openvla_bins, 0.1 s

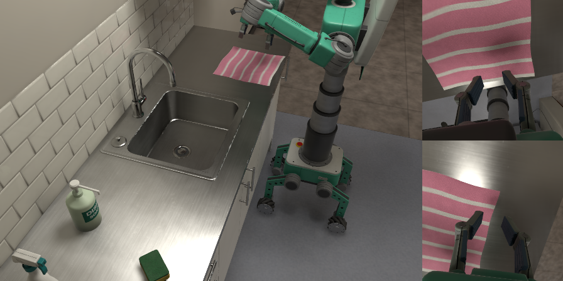R 171 -585 2121, -18 66 73, 37 -64 67, 35. L 296 -490 1985, -4 72 69, 36 -64 68, 36. Base. Camera 1124, -1 -73 -69

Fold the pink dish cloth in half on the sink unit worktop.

125 131 133 129 127 130 77 142 124 140 128 128 128 78 128 128 128
